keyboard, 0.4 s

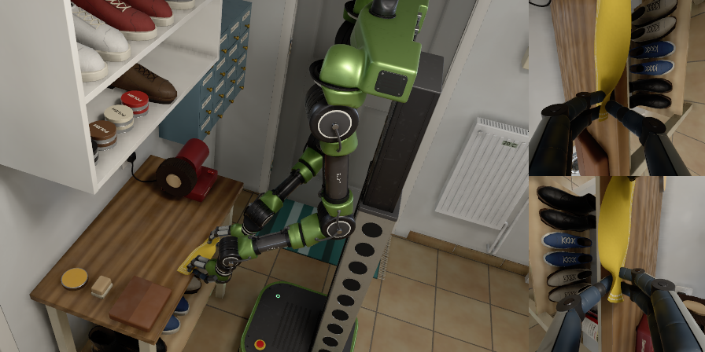R -37 1346 1194, -85 52 8, -52 -85 5, 1, tips 0 -10 146, 12 9 147, -12 7 147. L -85 1352 1049, -66 64 39, 55 77 -33, 0, tips 0 -7 141, 12 -24 146, -12 -22 146. Camera 1358, 7 65 76, 99 -11 0

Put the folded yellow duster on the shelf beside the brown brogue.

R> r41 s1 x1 L> r40 s1
